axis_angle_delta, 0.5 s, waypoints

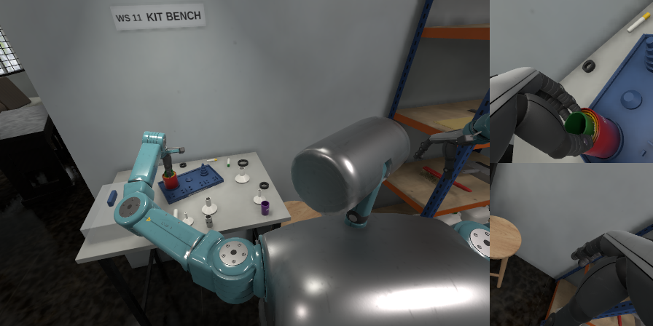R 415 -386 223, 0 0 -100, 100 0 0, 96, tips 15 -12 123, 21 106 124, 4 106 125. L 687 520 93, 0 3 -100, -97 -26 -1, 31, tips 16 -21 125, 22 -67 126, 4 -68 126. Base. Camera -119 222 616, 84 -3 -53, -7 -100 -4

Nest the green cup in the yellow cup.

left position: 0.1 0.0 0.0; gripper: 3.6; thumb: 0.0 0.3 0.0; index: 0.0 -0.3 0.0; middle: 0.0 -0.3 0.0
base: 0.0 0.0 0.0
